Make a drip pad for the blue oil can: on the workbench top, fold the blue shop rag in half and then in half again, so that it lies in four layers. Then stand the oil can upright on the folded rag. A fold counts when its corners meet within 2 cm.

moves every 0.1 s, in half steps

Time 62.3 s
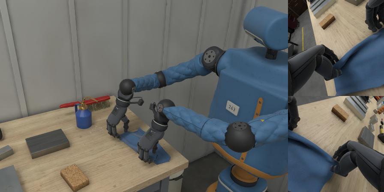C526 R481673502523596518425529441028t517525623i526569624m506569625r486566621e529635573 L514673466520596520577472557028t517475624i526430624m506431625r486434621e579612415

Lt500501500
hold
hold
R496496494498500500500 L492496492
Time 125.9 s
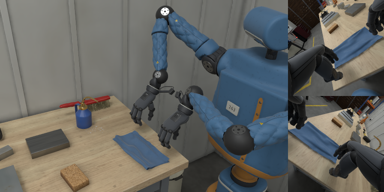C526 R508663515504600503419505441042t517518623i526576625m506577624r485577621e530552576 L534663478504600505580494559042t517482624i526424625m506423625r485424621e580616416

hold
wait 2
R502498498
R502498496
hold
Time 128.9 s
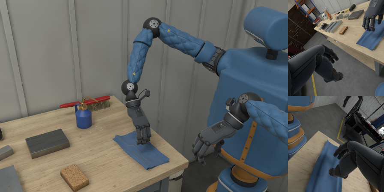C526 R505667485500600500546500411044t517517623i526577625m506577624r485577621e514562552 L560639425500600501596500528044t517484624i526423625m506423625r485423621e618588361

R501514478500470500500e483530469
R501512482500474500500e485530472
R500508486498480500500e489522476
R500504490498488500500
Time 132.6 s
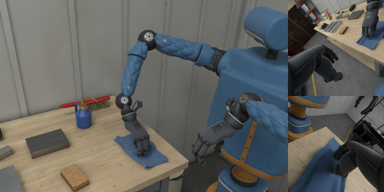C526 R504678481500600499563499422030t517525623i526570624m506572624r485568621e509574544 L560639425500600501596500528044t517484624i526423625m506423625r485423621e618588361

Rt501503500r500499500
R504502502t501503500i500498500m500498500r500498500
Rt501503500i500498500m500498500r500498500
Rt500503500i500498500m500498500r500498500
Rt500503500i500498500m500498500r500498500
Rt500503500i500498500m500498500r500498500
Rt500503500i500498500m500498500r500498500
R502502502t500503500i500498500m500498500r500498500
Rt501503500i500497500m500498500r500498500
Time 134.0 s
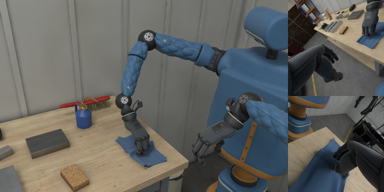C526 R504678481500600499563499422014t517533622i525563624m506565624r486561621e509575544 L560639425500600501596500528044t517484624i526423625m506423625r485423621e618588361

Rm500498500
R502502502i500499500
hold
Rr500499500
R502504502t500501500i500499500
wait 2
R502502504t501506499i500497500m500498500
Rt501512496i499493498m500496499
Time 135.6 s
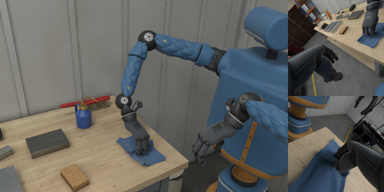C526 R504678481501600499563498422000t518542621i524557623m506558623r487556621e509575544 L560639425500600501596500528044t517484624i526423625m506423625r485423621e618588361

R502494502t501511496m500496499
R504478502502500502500m500496499r500499500
R504462498i499492497m500496499r500499500
R506448494t501512495i499491496m500495498r500498500
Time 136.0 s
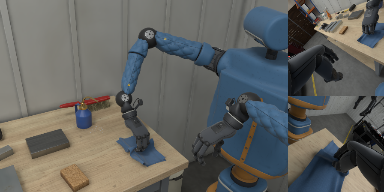C526 R504674481500600499563499422000t517542621i524557624m506557624r487554621e510571544 L559639425500600501596500528044t517484624i526423625m506423625r485423621e618588361

R508442492502500500500
R508436490502502500500i499491497
R510432484500504500500e514468512
R513428480500506500500e511480522
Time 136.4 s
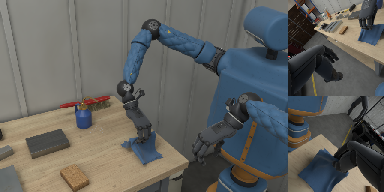C526 R505661478500600500561500421000t517542621i524557624m506557624r487553621e513562546 L560639425500600501596500528044t517484624i526423625m506423625r485423621e618588361

R515428476500508500500e514474514
R517428470500510500500t502513495e514472504
R519438463500512500500e510480500
R521452459500516500500e506488496
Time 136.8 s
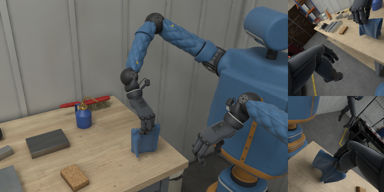C526 R509646472499600500555500417000t517542621i524557624m506557624r487553621e517556549 L560639425500600501596500528044t517484624i526423625m506423625r485423621e618589361

R523464459500518498500e502492490
R521472459500520500500i499490496e502490486
R519480463498518500500e503490482
R517488470498514500500e503492482
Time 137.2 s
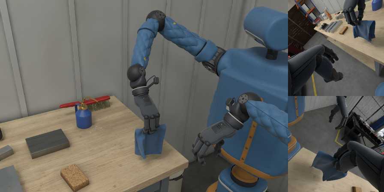C526 R513640463500600500543500410000t517542621i524557624m506557624r487553621e518553546 L560639425500600501596500528044t517484624i526423625m506423625r485423621e618588361

R513492478500512500500e500496486
R510496484500510500500e498500488
R508498490e498502490
Re498502494
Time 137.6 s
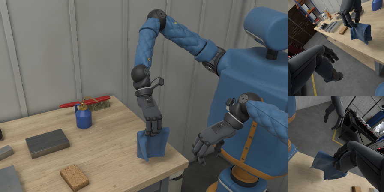C526 R515639459500600500536500407000t517542621i524557624m506557624r487553621e518552544 L560639425500600501596500528044t517484624i526423625m506423625r485423621e618589361

hold
hold
R502498500500502500500
hold
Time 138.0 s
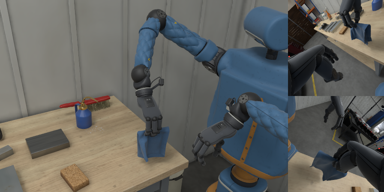C526 R515639458500600500536500407000t517542621i524557624m506557624r487553621e518552544 L560639425500600501596500528044t517484624i526423625m506423625r485423621e618588361

hold
hold
hold
hold
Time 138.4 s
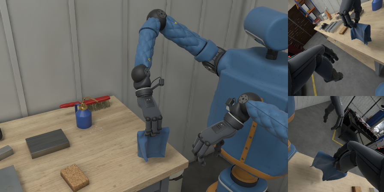C526 R515639458500600500536500407000t517542621i524557624m506557624r487553621e518552544 L560639425500600501596500528044t517484624i526423625m506423625r485423621e618588361

hold
hold
hold
hold
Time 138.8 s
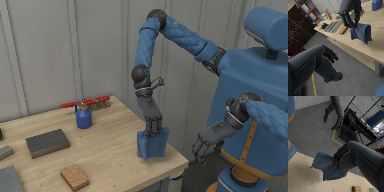C526 R515639458500600500536500407000t517542621i524557624m506557624r487553621e518552544 L560639425500600501596500528044t517484624i526423625m506423625r485423621e618588361

hold
hold
hold
hold
R502504502494500498500
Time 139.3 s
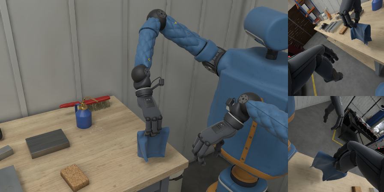C526 R515639458500600500536500407000t517542621i524557624m506557624r487553621e518552544 L560639425500600501596500528044t517484624i526423625m506423625r485423621e618588361

R502510504488500496500
R500516510482500493500
R498518514478500493500
R493520524476500491500
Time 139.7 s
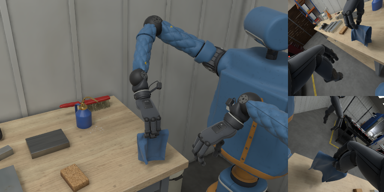C526 R514643460505599487535487407000t517542621i524557624m506557624r487553621e515561552 L560639425500600501596500528044t517484624i526423625m506423625r485423621e618588361

R489520534476500491500
R485522550476500491500
R480524561476500491500e512568574
R476526567478500493500e518554565
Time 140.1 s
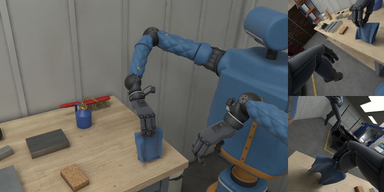C526 R511648469511595469534467412000t517542621i524557624m506557624r487553621e515578569 L560639425500600501596500528044t517484624i526423625m506423625r485423621e618589361

R478526565482500493500e519542551
R480530563484500494500e517532539
R480536561484500494500e513526526
R480542557486500496500e502520510
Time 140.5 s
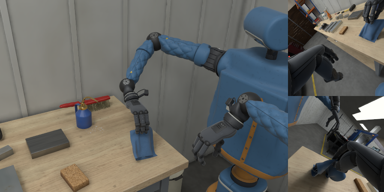C526 R505655483516589457532454417000t517542621i524557624m506557624r487553621e519586580 L560639425500600501596500528044t517484624i526423625m506423625r485423621e618589361

R482546556488500496500e494508496
R482544556490500496500e488500484
R482540554492500498500e485496478
R482538554496498500500e483494471
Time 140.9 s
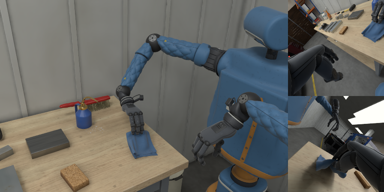C526 R501666496519584449530446421000t517542621i524557624m506557624r487553621e518587578 L559639426500600501596500528044t517484624i526423625m506423625r485423621e618589361

R482534552498498500500e477492459
R487524542498500500500e477490459
R491514530e481490465
R495510524e483490465
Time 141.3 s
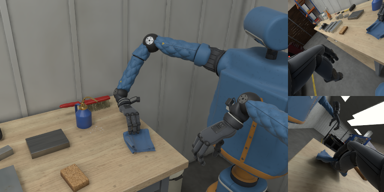C526 R497672505519583447530444423000t517542621i524557624m506557624r487553621e515585571 L559639426500600501596500528044t517484624i526423625m506423625r485423621e618588361

R497506518e485492468
R498502510e491498480
Re496498490
hold
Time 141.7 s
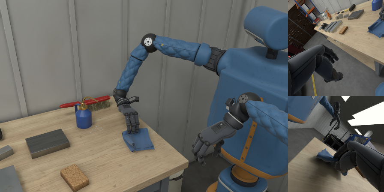C526 R496673508519583448530444422000t517542621i524557624m506557624r487553621e513584566 L559639426500600501596500528044t517484624i526423625m506423625r485423621e618588361

hold
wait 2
R504496498
hold
hold
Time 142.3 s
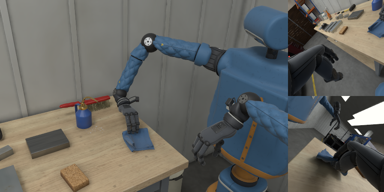C526 R496673508519583448530444422000t517542621i524557624m506557624r487553621e513583566 L559639426500600501596500528044t517484624i526423625m506423625r485423621e618588361

hold
R502500502504500502500
R502504504508500502500
R500506508508500502500
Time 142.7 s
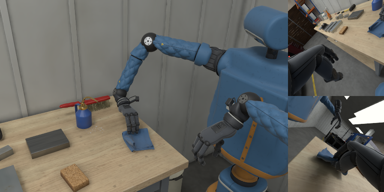C526 R496674508518585451531448421000t517542621i524557624m506557624r487553621e513583566 L559639426500600501596500528044t517484624i526423625m506423625r485423621e618588361

R500508512508500502500
R498506514506500502500
R498502514504500502500
R498500514
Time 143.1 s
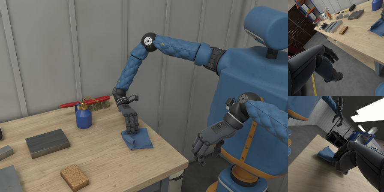C526 R495676512517587454531451419000t517542621i524557624m506557624r487553621e513582566 L559639426500600501596500528044t517484624i526423625m506423625r485423621e618588361

R500498512
R502498506502500500500
hold
hold
hold
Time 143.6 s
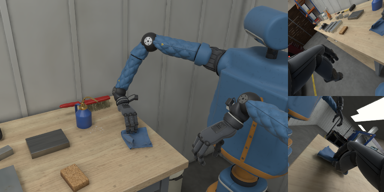C526 R494676513517588455531452418000t517542621i524557624m506557624r487553621e513582566 L559639426500600501596500528044t517484624i526423625m506423625r485423621e618588361

Rt501510496i499492497m500497499r500501500
Rt500500499i500500499m500502500r499507501
Rt500488502i501508501m500509501r499511500
Rt500484502i501511500m500510500r499513500
Rt500485502
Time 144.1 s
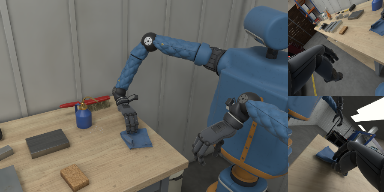C526 R494676513517588455531452418015t517533623i525563624m506564624r486563621e513582566 L559639426500600501596500528044t517484624i526423625m506423625r485423621e618588361

Rt500492501i500505500
Rr500502500
Rt499496501
R500498508t499495500i500501500m500501500r500501500
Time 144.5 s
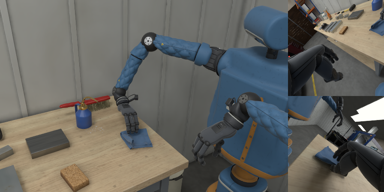C526 R494676513517588455531452418024t517528623i525568624m506568624r486568621e513582566 L560639425500600501596500528044t517484624i526423625m506423625r485423621e618588361

R495496518502500502500t499494500r500501500
R491486528506500504500t500491500i500502500m500503500r500503500
R491470532512500506500t500492501i500502500
R493458524518500507500t500496500i500503500m500503500r500503500
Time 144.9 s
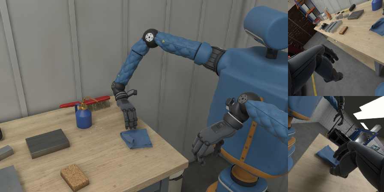C526 R492672519514591461533459415035t517520623i526570624m506570624r485571621e515578568 L559639426500600501596500528044t517484624i526423625m506423625r485423621e618588361

R498450512522500507500t500501500e512430484
R502448502526500509500t501500500i500503500m500503500r500503500
R504450496526500509500t500500501
R506454494522500509500t500498500i500503500m500503500r500503500
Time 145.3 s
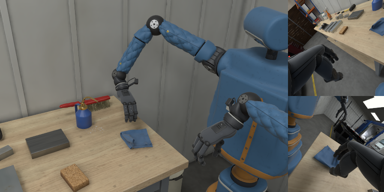C526 R491662520508597478535477409038t517519624i526574624m506574624r485574621e518562565 L559639425500600501596500528044t517484624i526423625m506423625r485423621e618589361

R508464490520500507500e517452482
R508472488516500504500t500498499i500502500m500503500r500502500e514468490
R506480488512500504500t500498500e510478492
R504486492508498504500t500499500e504488492
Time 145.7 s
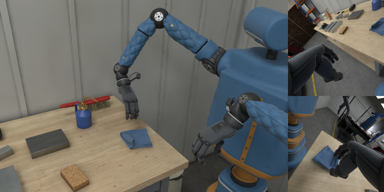C526 R492657519504599489535489407043t517517623i526576625m506577624r485576621e522553562 L560639426500600501596500528044t517484624i526423625m506423625r485423621e618589361

hold
R504496498500500500500
hold
hold
R504496496498508500500m500499500e502506514
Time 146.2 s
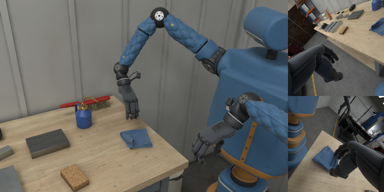C526 R492657518503599490536490407043t517517623i526576625m506577624r485576621e522552562 L559639426500600501596500528044t517484624i526423625m506423625r485423621e618589361

R508498492496518498500t500501500i500499500m500498500r500499500e507508530
R512498488496526498500t500505500i500498500m500499500e511506534
R512498484496532500500t500502500m500499500
R515498482496534500500t500503500i500498500r500499500
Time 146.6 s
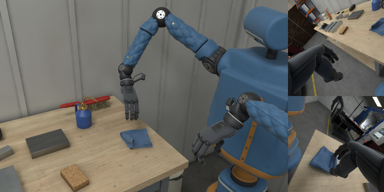C526 R494657516502599487517486402039t517520623i526574624m506575624r485575621e525553570 L560639426500600501596500528044t517484624i526423625m506423625r485423621e618588361

R515498482494534500500t501508499i500496500m500497500r500498500
R512498484494534500500t500501500i500499500m500500501
R512498484494536502500t500504500i500497500m500498500
R515498482494536502500t499496500i500501500m500499500r500499500
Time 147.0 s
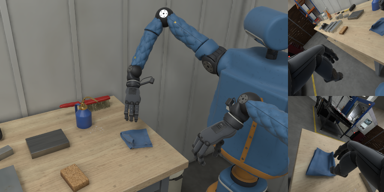C526 R496657512498598482490482402033t517523623i526572624m506574625r485574621e530555579 L559639425500600501596500528044t517484624i526423625m506423625r485423621e618588361

R516498484494534502500t500498500i500501500m500498500r500499500
R514500484494534502500i500501500r500499500
R514500484494534502500t500500501i500499500m500498500r500498500
R514502484496534502500t500504500i500498500m500499500
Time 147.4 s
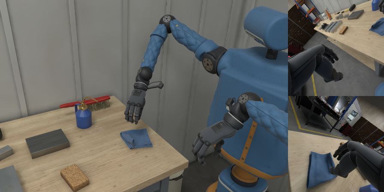C526 R499658508492597479465478409034t517522623i526572624m506572625r485572621e536568594 L560639426500600501596500528044t517484624i526423625m506423625r485423621e618589361

R517502482496534502500t500501500m500499500
R517504482496534502500t500503500i500498500m500499500r500499500
R515506480496534504500t499500500i500499500m500498500r500499500
R515510480496534506500t500504500i500499500m500499500r500499500
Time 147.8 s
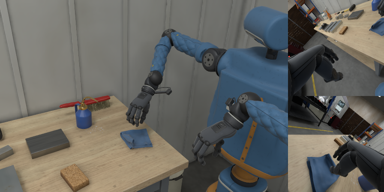C526 R501659504485597479442474422030t517524624i526570624m506570625r485571621e540587602 L560639426500600501596500528044t517484624i526423625m506423625r485423621e618589361

R515514480496534506500t500501500i500499500m500498500r500498500
R515514482496534504500t501504500i500498500m500499500
R515516482498536504500t500499500m500498500
R515518482498536506500t500499500m500499500r500499500
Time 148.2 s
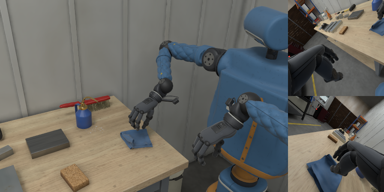C526 R503663499476595481425470441025t517527624i525568624m506569625r485569621e537604599 L559639425500600501596500528044t517484624i526423625m506423625r485423621e618588361

R515518482498534506500t500499500i500501500r500499500
R512518484498530504500i500499500
R512516486500524504500i500501500
R508510490500518504500t500504499i500498500m500499500
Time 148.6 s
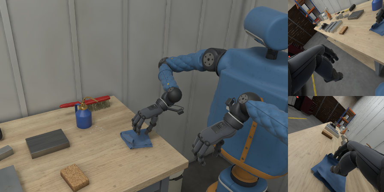C526 R506667496469594485415466461026t517526624i525568624m506568624r486568621e537624592 L560639425500600501596500528044t517484624i526423625m506423625r485423621e618588361

R506506492500514502500t500501500i500499500
R506504496t500503500i500498500
Rt500499500i500501500
Ri500501500
